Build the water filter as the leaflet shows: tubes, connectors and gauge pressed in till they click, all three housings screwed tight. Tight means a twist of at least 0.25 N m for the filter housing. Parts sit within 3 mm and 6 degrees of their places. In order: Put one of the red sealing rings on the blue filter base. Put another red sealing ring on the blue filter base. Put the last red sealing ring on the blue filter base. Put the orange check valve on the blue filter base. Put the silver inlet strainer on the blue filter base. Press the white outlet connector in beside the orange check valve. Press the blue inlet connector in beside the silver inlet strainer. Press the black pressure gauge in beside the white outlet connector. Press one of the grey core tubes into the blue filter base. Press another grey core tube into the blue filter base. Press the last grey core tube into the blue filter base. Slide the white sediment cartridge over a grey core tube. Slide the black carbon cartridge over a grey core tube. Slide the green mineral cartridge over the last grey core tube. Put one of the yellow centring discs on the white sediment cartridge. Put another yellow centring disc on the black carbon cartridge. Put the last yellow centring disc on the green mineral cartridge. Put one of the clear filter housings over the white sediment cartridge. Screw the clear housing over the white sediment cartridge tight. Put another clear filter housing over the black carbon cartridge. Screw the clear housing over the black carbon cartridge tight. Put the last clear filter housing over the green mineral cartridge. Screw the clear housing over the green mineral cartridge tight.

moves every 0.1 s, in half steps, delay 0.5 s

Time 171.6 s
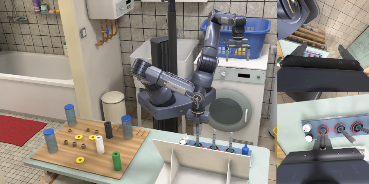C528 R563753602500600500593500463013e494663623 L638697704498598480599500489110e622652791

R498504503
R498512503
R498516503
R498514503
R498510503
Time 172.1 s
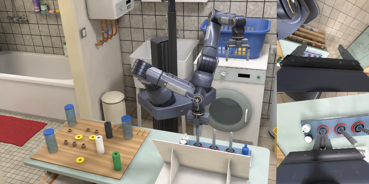C528 R563755602500600500593500463013e495664623 L638697704498598480599500489110e622652791

hold
hold
R498506503500500500509
R498502503
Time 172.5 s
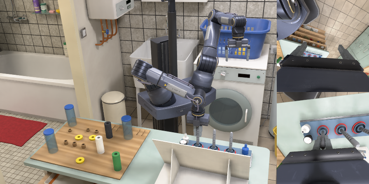C528 R563757602500600500593500463013e495664622 L637697704498598480599500489110e622652791

R498498503
R497496505
R497496505500500500509
R498494503502500501509
R498494503502498501509
R498496503500498500509e497504498
R498496503500500500509e497504498
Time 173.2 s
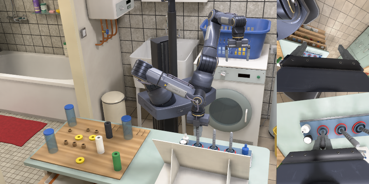C528 R563757602500600500593500462014e495664622 L638697704498598480599500489110e622652791

Re498502499
hold
hold
R498496503500500500516
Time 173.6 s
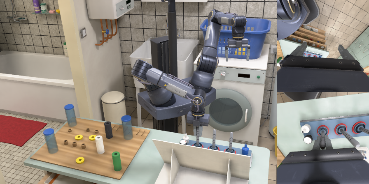C528 R563757602500600500593500463015e495665622 L638697704498598480599500489110e622652792

hold
hold
hold
hold
hold
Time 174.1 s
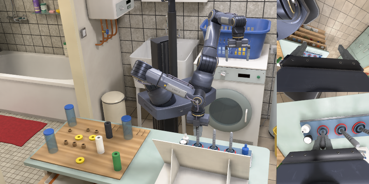C528 R563757602500600500593500463014e494665622 L638697704498598480599500489110e622652792

R499482502
R497462501
R499436502
R493416503500500500525e487468530
R478414504e476466537
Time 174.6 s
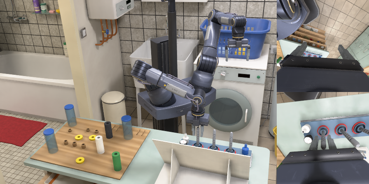C528 R563756602500600500593500463030e494665622 L638697704498598480599500489110e622652791

R455428503e463464545
R425458505e449464555
R398482509e439466565
R390500510e442468572
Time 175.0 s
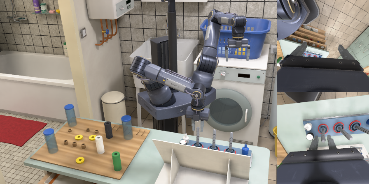C528 R563746602500600500593500463030e493661625 L637697704498598480599500489110e622652791

R388508512e453468574
R391512512e464470575
R391514512e477470574
R392514510e489472570
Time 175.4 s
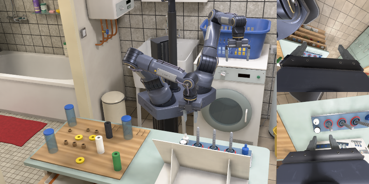C528 R547733603500600500593500463055e481651639 L638697704498598480599500489110e622652791

R393510505e499474562
R391510504e506476552
R391510504e510480543
R393510505e509486533
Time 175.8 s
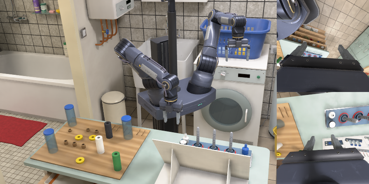C528 R523736605501600500593499463055e473644656 L637697704498598480599500489110e622652791

R392510507e508490524
R392510507e501494517
R393512508499500502500e493500510
R392514507
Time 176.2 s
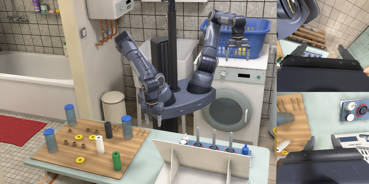C528 R499738606501600500593499463055e474639668 L637697704498598480599500489110e622652791

R390514506
R392514507
R392512510
R394512511
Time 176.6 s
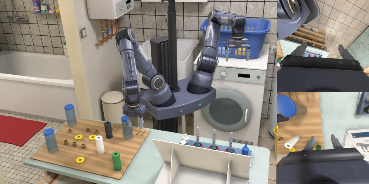C528 R476741607501600500593499463055e474638672 L637697704498598480599500489110e622652791

R397518510e451532501
R403526508
R419532506
R452532504
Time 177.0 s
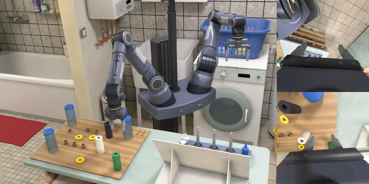C528 R454744609501600500593499463055e470640672 L637697704498598480599500489110e622652791

R483526501
R500516500
R503506499
hold
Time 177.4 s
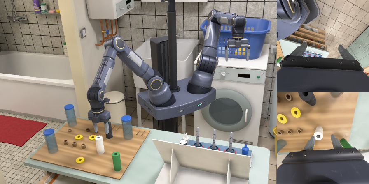C528 R433748610501600500593499463055e459647671 L637697704498598480599500489110e622652791

R502500501
hold
hold
hold
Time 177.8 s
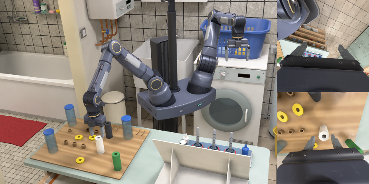C528 R428754610500600500593500463055e454651670 L637697704498598480599500489110e622652791

hold
R503498499
hold
hold
R502500501
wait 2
R502510501
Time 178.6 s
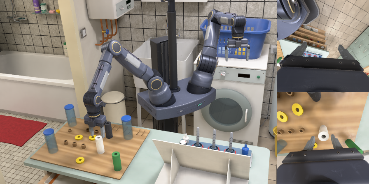C528 R429754610500600500593500463055e455651670 L637697704498598480599500489110e622652791

R503524499
R503540499
R501548498
R502542501
R502526501
R501512503
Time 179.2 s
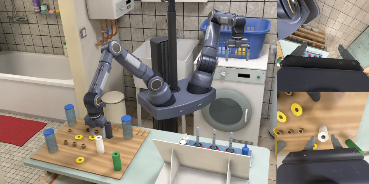C528 R429756610500600500593500463055e454652670 L637697704498598480599500489110e622652791

hold
hold
hold
R500498500500500500474
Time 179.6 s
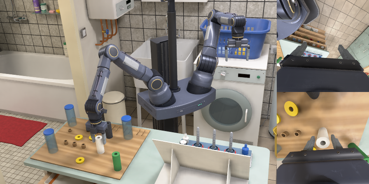C528 R429765610500600500593500463055e451656667 L637697704498598480599500489110e622652791

hold
hold
hold
hold
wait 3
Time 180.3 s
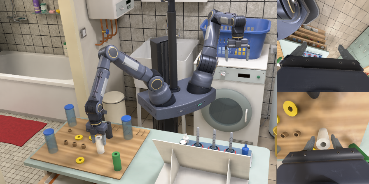C528 R429766610500600500593500463055e450657666 L637697704498598480599500489110e622652791

R503490499e498498506
R504476501
R522464496
R554452483
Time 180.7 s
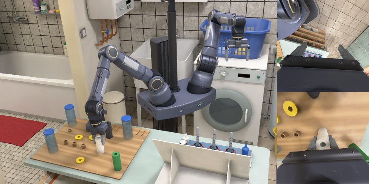C528 R429766610500600500593500463038e450657666 L637697704498598480599500489110e622652791

R582452475
R599460470
R603470468
R604472466
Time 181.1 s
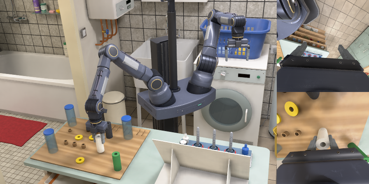C528 R430763610500600500593500463038e450656667 L637697704498598480599500489110e622652791

R605472465e518494483
R604474466
R602476470
R604476471
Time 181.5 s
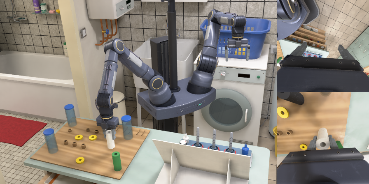C528 R451753603500600500593500463038e461648665 L637697704498598480599500489110e622652791

R604474473
R606474475
R604474478
R609474481e516514458
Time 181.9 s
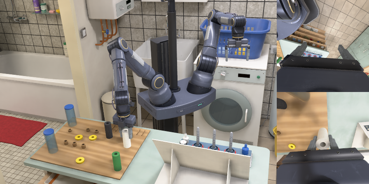C528 R471748597500600500593500463038e464647662 L637697704498598480599500489110e622652791

R609474484e517518453
R607474485
R604474485
R606472489
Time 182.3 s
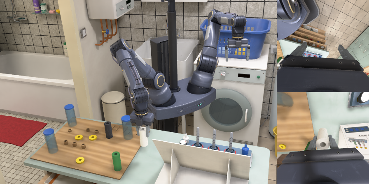C528 R494743591500600500593500463038e468647656 L637697704498598480599500489110e622652791

R604472492
R605472493e547520452
R609474498e554522452
R609478503e561520456
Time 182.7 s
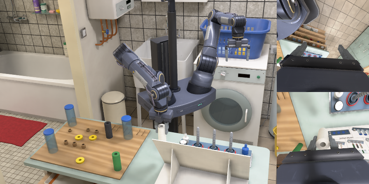C528 R521736586500600500593500463038e475651643 L637697704498598480599500489110e622652791

R608478505e567518461
R609478506e575518463
R606478506e580520470
R608476505e587522474
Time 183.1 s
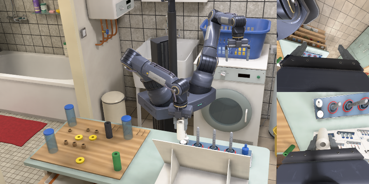C528 R542731585500600500593500463038e482654635 L637697704498598480599500489110e622652791

R607474502e593524480
R605476501e598526486
R602484503e599528492
R590494502e589528497
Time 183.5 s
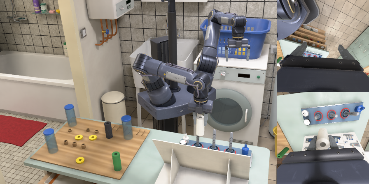C528 R569726586500600500593500463038e502659625 L637697704498598480599500489110e622652791

R564506502
R532520502
R509520501
R499512502
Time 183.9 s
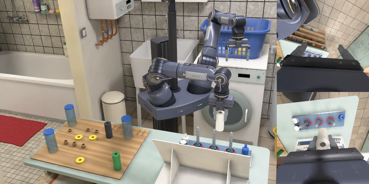C528 R593721586500600501593500463038e523665622 L638697704498598480599500489110e622652791

R499506502
hold
hold
hold
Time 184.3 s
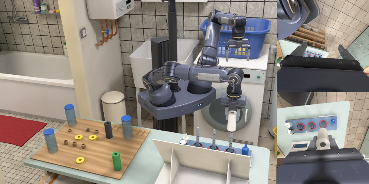C528 R602725586500600500593500463038e532669621 L638697704498598480599500489110e622652792

hold
hold
R494498501
hold
R494498501
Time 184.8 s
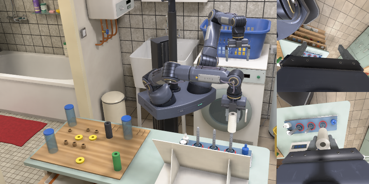C528 R603726586500600500593500463038e532669621 L638697704498598480599500489110e622652792

hold
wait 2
R499508502
R500518500
R500528500
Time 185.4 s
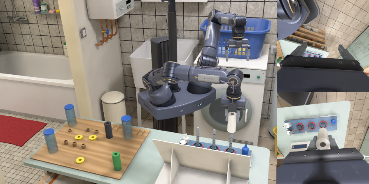C528 R602726586500600500593500463038e532669621 L638697704498598480599500489110e622652792

R499536502
R499552502
R501566503
R499578504e501534481
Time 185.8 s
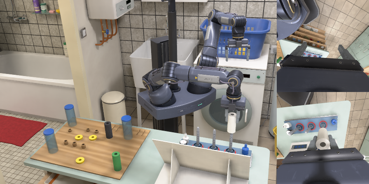C528 R602727586500600500593500463038e532669621 L638697704498598480599500489110e622652792

R499580504
R501566503
R502546501
R499534502
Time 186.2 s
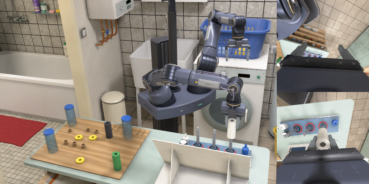C528 R603739586500600500593500463038e532673619 L638697704498598480599500489110e622652792

R499522502
R501510503
hold
R501502503
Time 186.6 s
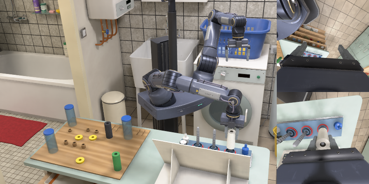C528 R603754586500600500593500463038e532679616 L638697704498598480599500489110e622652792

hold
R499502502500500500518
hold
hold
R499500502
